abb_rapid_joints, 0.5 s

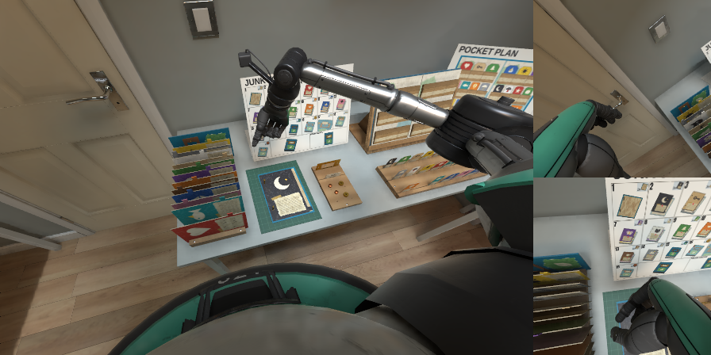R joints 66 44 -69 102 69 -81 95, 474 -89 181, -29 54 -79, 71 -43 -55, 0, tips 15 36 125, 16 57 126, 6 44 74, -10 41 66, -21 39 59. L joints 104 70 -57 116 86 -102 43, 407 274 507, 0 0 -100, -100 0 0, 96, tips 15 12 123, 21 -106 124, 4 -106 125, -13 -107 122, -28 -104 102. Torso joints 358. Base. Head -14 54. Camera 83 -18 578, 54 -14 -83, -25 -97 1
T_ROB_R: MoveAbsJ [65.7,44.4,-68.9,102.0,69.4,-81.0,94.9], vmax, fine, tool0;
T_ROB_R: g_MoveTo 0.0;
T_ROB_R: Set_thumb [14.6,35.9,124.8];
T_ROB_R: Set_index [16.0,57.5,125.5];
T_ROB_R: Set_middle [6.4,43.5,73.9];
T_ROB_R: Set_ring [-9.7,40.5,65.9];
T_ROB_R: Set_little [-21.4,38.8,59.4];
T_ROB_L: MoveAbsJ [103.8,69.8,-57.5,115.6,86.2,-101.8,43.0], vmax, fine, tool0;
T_ROB_L: g_MoveTo 96.0;
T_ROB_L: Set_thumb [15.1,12.0,123.1];
T_ROB_L: Set_index [21.1,-105.7,124.2];
T_ROB_L: Set_middle [4.0,-106.2,125.3];
T_ROB_L: Set_ring [-12.5,-106.9,121.5];
T_ROB_L: Set_little [-28.1,-104.4,102.2];
Set_torso [358.0];
Set_base [0.0,0.0,0.0];
Set_head [-14.2,54.3];

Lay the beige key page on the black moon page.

T_ROB_R: MoveAbsJ [71.9,33.8,-76.8,101.5,55.6,-82.4,90.8], vmax, fine, tool0;
T_ROB_R: g_MoveTo 0.5;
T_ROB_R: Set_thumb [14.6,36.0,124.8];
T_ROB_R: Set_index [15.9,56.9,125.5];
T_ROB_R: Set_middle [6.4,43.4,73.7];
T_ROB_R: Set_ring [-9.7,40.5,65.5];
T_ROB_R: Set_little [-21.2,38.8,59.4];
T_ROB_L: MoveAbsJ [103.7,69.9,-57.5,115.7,86.2,-101.6,43.0], vmax, fine, tool0;
Set_base [0.2,-0.2,0.0];
